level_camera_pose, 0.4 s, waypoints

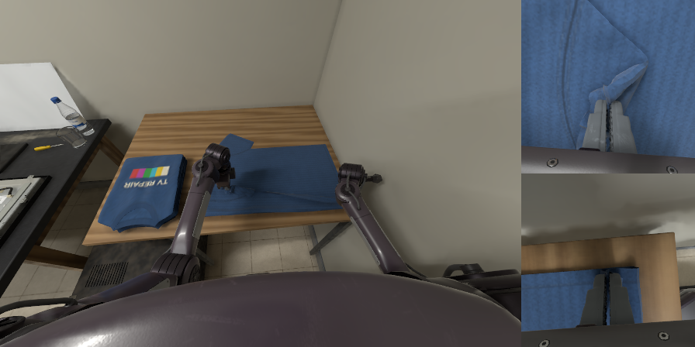R 372 664 343, 34 94 3, 9 0 -100, 3. L -146 649 398, 0 100 0, -9 0 100, 4. Base. Head -5 54. Camera 691, 0 81 58, 100 0 0
R593666336534594503509500400003 L464662349500600500491500600004 B500500500 E500500

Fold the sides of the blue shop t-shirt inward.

R593666336534594503509500400002 L464651345499600505491495599003
